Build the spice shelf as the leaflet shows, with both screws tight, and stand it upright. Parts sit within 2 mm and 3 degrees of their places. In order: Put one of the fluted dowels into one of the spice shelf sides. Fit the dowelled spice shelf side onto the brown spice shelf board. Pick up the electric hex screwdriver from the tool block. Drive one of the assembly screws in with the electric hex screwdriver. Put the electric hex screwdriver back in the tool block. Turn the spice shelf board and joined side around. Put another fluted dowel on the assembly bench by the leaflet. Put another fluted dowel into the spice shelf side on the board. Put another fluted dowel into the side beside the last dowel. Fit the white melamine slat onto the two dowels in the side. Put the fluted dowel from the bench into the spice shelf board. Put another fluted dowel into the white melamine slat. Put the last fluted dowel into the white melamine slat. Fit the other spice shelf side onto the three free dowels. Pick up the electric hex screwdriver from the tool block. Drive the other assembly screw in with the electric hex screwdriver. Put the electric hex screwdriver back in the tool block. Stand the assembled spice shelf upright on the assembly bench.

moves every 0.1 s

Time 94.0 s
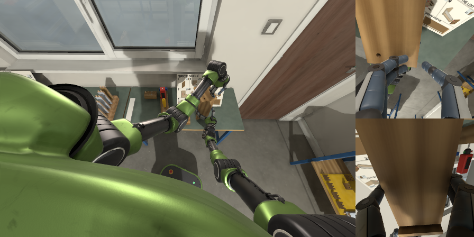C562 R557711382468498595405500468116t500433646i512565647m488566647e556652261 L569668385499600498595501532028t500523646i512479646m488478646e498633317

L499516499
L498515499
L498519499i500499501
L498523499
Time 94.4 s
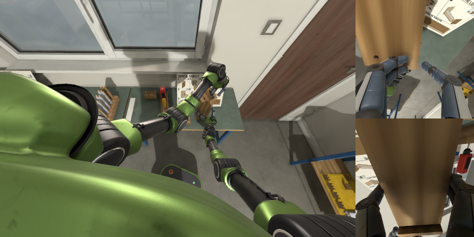C562 R557711383467498595405500467116t500432646i512565647m488565647e557651263 L569670386500600498595501532027t500523646i512479645m488479645e498633318

L497526499m500499502
L497526499m500499503
Li500498503
Lm500498504
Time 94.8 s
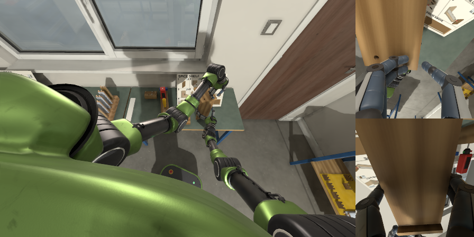C562 R557711384467498594406500467116t500432646i512565647m488565647e557651264 L569672386499600498595501532027t500523646i512480644m488479644e498633318

Li500497504
Li500496504m500497505
hold
Li500495504m500496505
L498523498i500495504m500496505
Li500494504
L498519498i500494504m500496505
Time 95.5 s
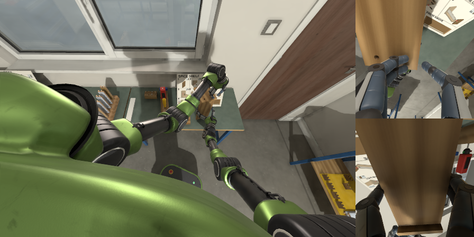C562 R557711384467498594406500467116t500432646i512565647m488565647e557651264 L569671387499600498595502532027t500523646i512479646m488479646e499633319

L498512499i500494504m500495505
L499503499
L499494499i500493504
L499485499
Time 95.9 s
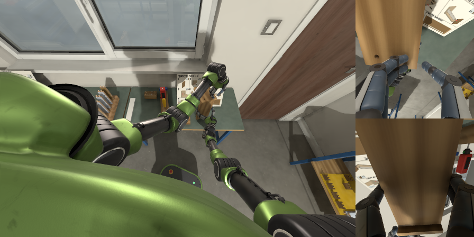C562 R557711383467498594406500467116t500432646i512565647m488565647e557651262 L569670386499600497595502532028t500523646i512478648m488479648e498633318

L499477499i500495501m500495502
L499474499i500501498m500499499
Li500504497m500502497
Li500504497m500503497
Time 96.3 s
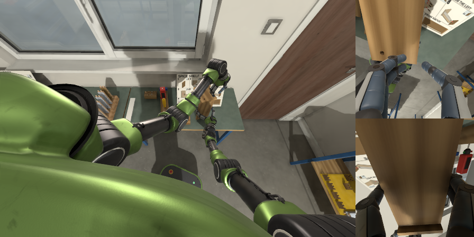C562 R557711383467498595405500467116t500432646i512565647m488565647e557652261 L569664385500600498595501532031t500523646i512475648m488476649e498632318

L500496499
Li500501499m500501499
hold
hold
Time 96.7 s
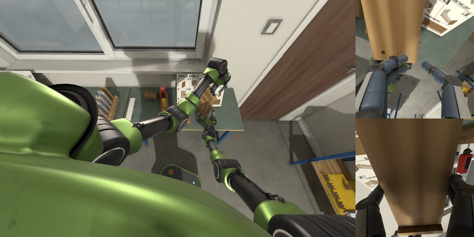C562 R557711382467498595405500467116t500432646i512565647m488565647e557652261 L569663385500600498595501532028t500523646i512478647m488478647e498632318

L488499503500501499500t500508500i500492500m500492500
L473499508t500517500i500484500m500483500
L452501516499501498500t500521500i500479500m500479500
L435502523499501498500
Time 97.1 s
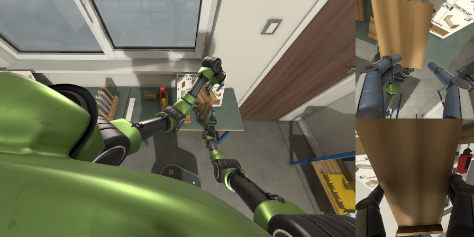C562 R556711382467498595405500467116t500432646i512565647m488565647e556652261 L560663389501600498595500531061t500540646i512462647m488462647e495634318

L422504527499501498500
L416505529499501498500
L413506528499501499500
L413506527499502500500
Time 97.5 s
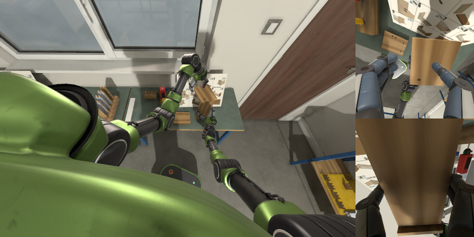C562 R557711382467498595405500467116t500432646i512565647m488565647e557652261 L534665398503600497595498530072t500545646i512456647m488456647e482638320

L413506526
L414507525500503501500
L414509525500504501500
L415510524501505502500
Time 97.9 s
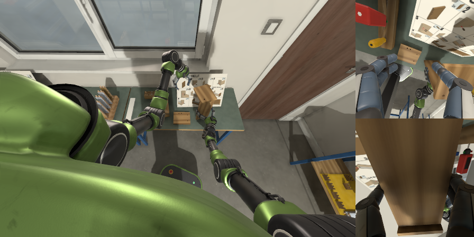C562 R557711382467498595405500467116t500432646i512565647m488565647e557652261 L507667407503600497596498526072t500545646i512456647m488456647e470640324

L415509525502506502500
L417509525502506502500
Rt500542504m500458501 L424509524502506502500
L435509521502506502500
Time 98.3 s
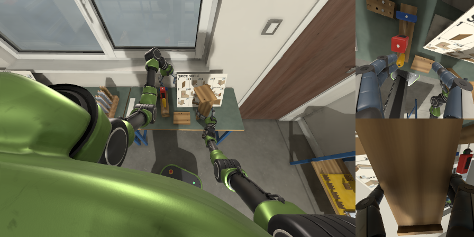C562 R557711382468498595405500468116t500432646i512565647m488565647e557652261 L481671415501600498598499520072t500545646i512456647m488456647e460637328

L453511515
L469514510501503501500
L484520504
L493523501
